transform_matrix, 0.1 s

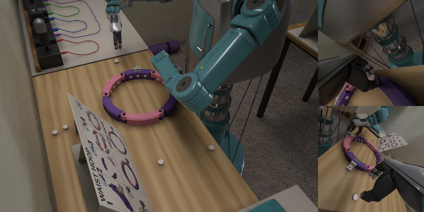R 411 -300 126, 0 -1 -100, 17 98 -1, 53, tips 15 13 125, 21 80 125, 4 81 126. L 225 1 55, 4 -2 -100, 71 70 2, 21, tips 16 -29 124, 21 -64 125, 4 -66 125. Base. Camera 555 922 897, -20 -68 -70, -96 27 0
right matrix: -0.985 0.174 -0.002 0.411 0.174 0.985 -0.006 -0.300 0.001 -0.006 -1.000 0.126; gripper: 0.053; thumb: 0.015 0.013 0.125; index: 0.021 0.080 0.125; middle: 0.004 0.081 0.126
left matrix: -0.698 0.715 0.043 0.225 0.715 0.699 -0.022 0.001 -0.045 0.015 -0.999 0.055; gripper: 0.021; thumb: 0.016 -0.029 0.124; index: 0.021 -0.064 0.125; middle: 0.004 -0.066 0.125
base: 0.000 0.000 0.000

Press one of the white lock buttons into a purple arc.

right matrix: -0.985 0.174 -0.002 0.411 0.174 0.985 -0.006 -0.300 0.001 -0.006 -1.000 0.127; gripper: 0.052
left gripper: 0.024; thumb: 0.016 -0.028 0.124; index: 0.021 -0.066 0.125
